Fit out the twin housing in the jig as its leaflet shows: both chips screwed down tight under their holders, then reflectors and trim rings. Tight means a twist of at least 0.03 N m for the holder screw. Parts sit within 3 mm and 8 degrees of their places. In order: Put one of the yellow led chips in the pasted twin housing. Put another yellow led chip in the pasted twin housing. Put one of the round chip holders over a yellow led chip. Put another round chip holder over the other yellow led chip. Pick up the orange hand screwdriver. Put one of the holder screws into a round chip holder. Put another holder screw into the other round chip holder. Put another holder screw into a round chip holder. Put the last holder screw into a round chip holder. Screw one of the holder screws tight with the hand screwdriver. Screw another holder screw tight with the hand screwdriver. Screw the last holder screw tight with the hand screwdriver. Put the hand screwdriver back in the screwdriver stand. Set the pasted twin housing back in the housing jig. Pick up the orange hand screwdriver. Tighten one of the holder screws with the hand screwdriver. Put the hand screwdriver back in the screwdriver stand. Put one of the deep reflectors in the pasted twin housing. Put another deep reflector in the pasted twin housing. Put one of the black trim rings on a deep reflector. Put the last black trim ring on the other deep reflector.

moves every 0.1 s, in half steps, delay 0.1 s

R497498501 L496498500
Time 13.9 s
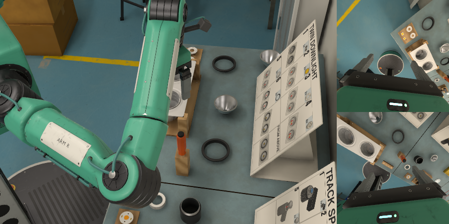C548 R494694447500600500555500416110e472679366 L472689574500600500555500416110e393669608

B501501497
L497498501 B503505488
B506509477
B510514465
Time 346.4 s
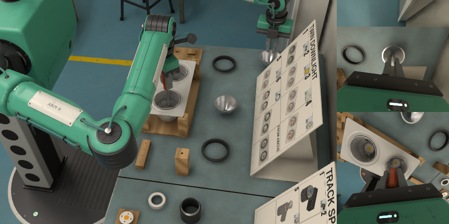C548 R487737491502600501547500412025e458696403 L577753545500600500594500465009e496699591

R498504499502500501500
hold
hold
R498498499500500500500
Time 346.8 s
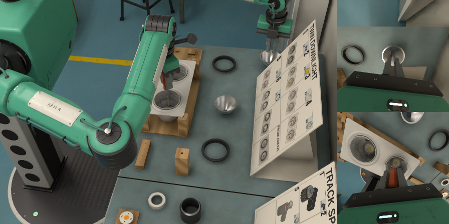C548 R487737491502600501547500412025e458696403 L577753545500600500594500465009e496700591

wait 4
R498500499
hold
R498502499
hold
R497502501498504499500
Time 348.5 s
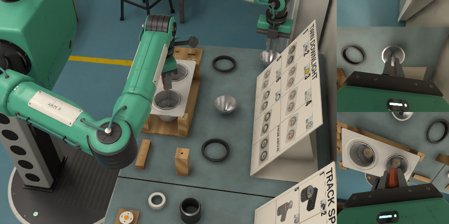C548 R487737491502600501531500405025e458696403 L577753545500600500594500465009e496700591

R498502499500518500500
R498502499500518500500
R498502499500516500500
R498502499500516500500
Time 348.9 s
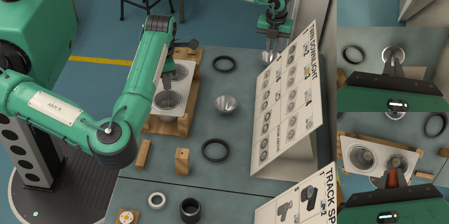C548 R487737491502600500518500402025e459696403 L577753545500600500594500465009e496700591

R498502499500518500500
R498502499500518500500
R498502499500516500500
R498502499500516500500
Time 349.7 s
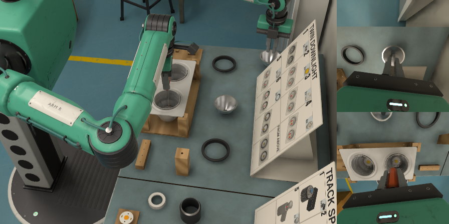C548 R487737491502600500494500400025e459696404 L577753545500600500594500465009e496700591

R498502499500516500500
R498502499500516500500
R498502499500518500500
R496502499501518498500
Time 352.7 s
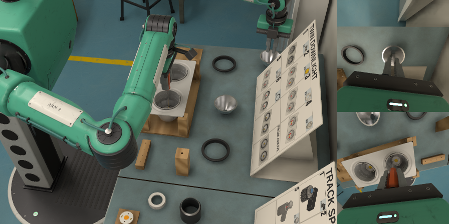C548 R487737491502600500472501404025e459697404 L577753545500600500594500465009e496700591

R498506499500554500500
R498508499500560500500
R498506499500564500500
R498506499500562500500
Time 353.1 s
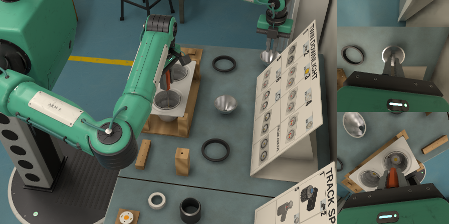C548 R487737491501600500438501421025e459697404 L577753545500600500594500465009e496700590

R498506499500562500500
R498508499500562500500
R498506499500562500500
R498506499500562500500
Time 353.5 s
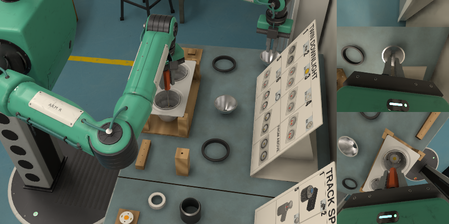C548 R487737491501600499410500456025e459697404 L577753545500600500594500465009e496700590

R497506501498562499500
R496506500499562497500
R496506499501562498500
R499506497502562501500
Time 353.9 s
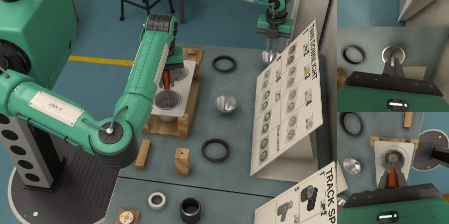C548 R487737491501600499400501500025e459697404 L577753545500600500594500465009e496700590

R497506501500562500500
R498506499500562500500
R498506499500562500500
R498506499500562500500
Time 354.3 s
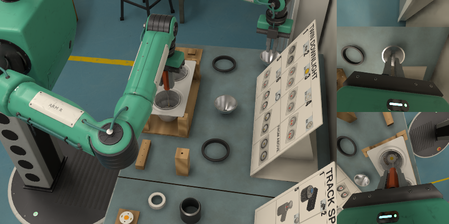C548 R487737491500600499410500543025e459698404 L577753545500600500594500465009e496700590

R498506499500562500500
R498506499500562500500
R497506501500564500500
R497506503498562499500
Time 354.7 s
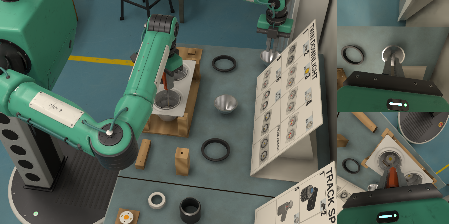C548 R487737491499600500438500578025e459699404 L577753545500600500594500465009e496700590

R497506501500562500500
R497506501500562500500
R497506501500562500500
R497506501500562500500
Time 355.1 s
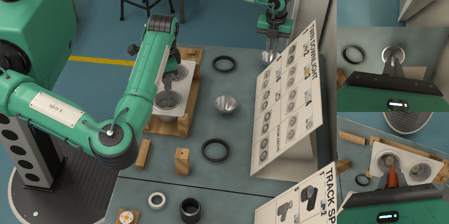C548 R487737491499600500478500598025e459699404 L577753545500600500594500465009e496700590

R499506497502562501500
R496506499503562499500
R496506500501562498500
R498506499500562500500
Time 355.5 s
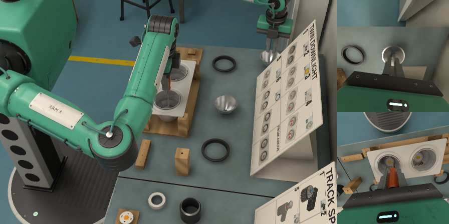C548 R487737491499600501523499597025e459699404 L577753545500600500594500465009e496700590

R499508502499562502500
R497506501500562500500
R498506499500562500500
R498506499502562501500
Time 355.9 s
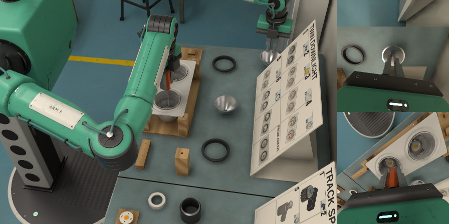C548 R487737491500600501562500578025e459700404 L577753545500600500594500465009e496700590

R497508501500562500500
R498506499500562500500
R496500499500548500500
R496496499500520500500
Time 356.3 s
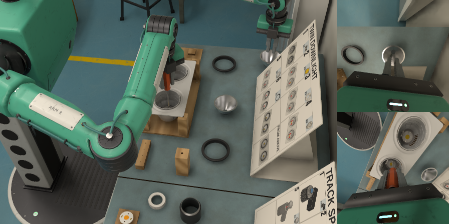C548 R487737491500600502590499544025e458700404 L577753545500600500594500465009e496700590

R496496499500498500500
R496496499500492500500
R496494499500492500500
R498492499
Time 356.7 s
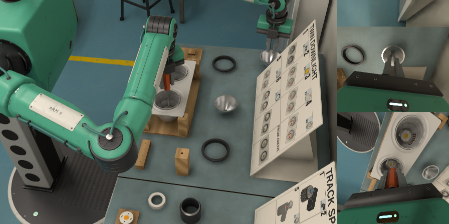C548 R487737491500600502590499543025e458700403 L577753545500600500594500465009e496700591

hold
R497494501
hold
hold
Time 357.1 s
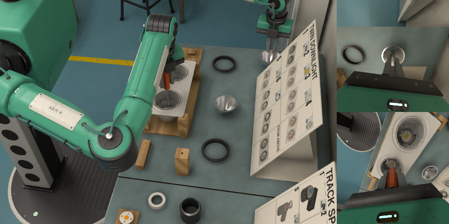C548 R487736491500600502590499545025e458700404 L578753545500600500594500465009e496699591

R498498499
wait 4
Re500490500
hold
R498498499500482500500e501476498
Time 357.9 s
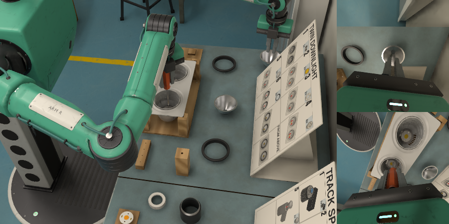C548 R487736491500600502590499545025e458699403 L577753545500600500594500465009e496699591

R496500499500450500500
R498496499500426500500
R498496499500418500500
R496500500499418497500
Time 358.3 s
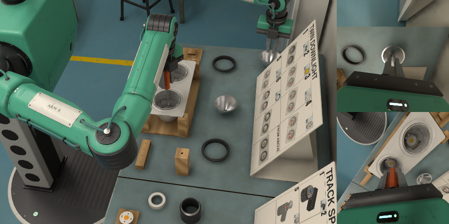C548 R487736491499600502572499570025e458696403 L578753545500600500594500465009e496700591

R496500500499418497500e501496503
R498498499500418500500
R498498499500418500500
R498500499500418500500
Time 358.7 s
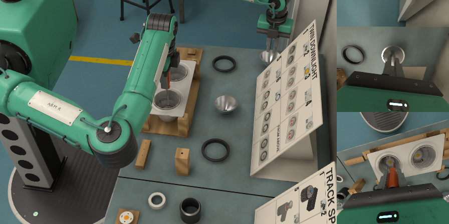C548 R486736491499600501518500598025e458695403 L578753545500600500594500465009e496699591

R500496500500418500500
R500496500500418500500
R496498500501416498500
R495500502499418497500
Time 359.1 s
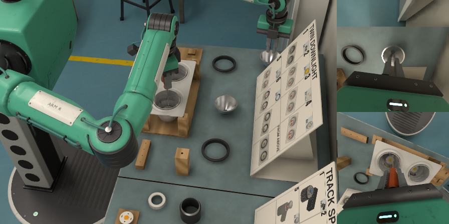C548 R487736491499600500459500591025e459695404 L577753545500600500594500465009e496700591

R496498500499418497500
R501498498500418500500
R501498498500418500500
R498498499500418500500
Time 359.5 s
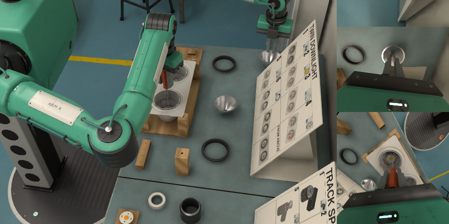C548 R487736491500600499414501551025e459696404 L577753545500600500594500465009e496700591

R498498499500416500500
R498498499500418500500
R497498501498418499500
R497498501498418499500
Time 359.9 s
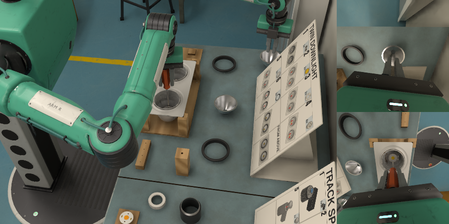C548 R487736491501600499400500493025e459696404 L577753545500600500594500465009e496700591

R498498499500416500500
R498498499500418500500
R498498499500418500500
R498498499500418500500
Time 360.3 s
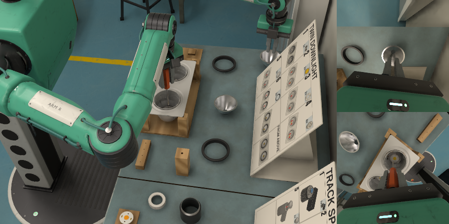C548 R487736491501600499422501438025e459696404 L577753545500600500594500465009e496700591

R498498499500416500500
R499498502500416500500e499496497
R495498502499418497500
R496498500499436497500
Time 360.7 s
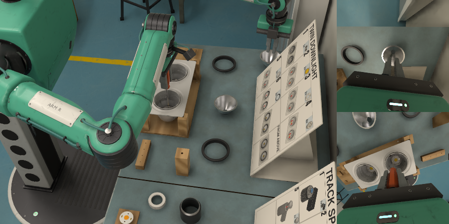C548 R487736491501600500472501404025e459696403 L577753545500600500594500465009e496699591

R498500499500468500500
hold
hold
hold
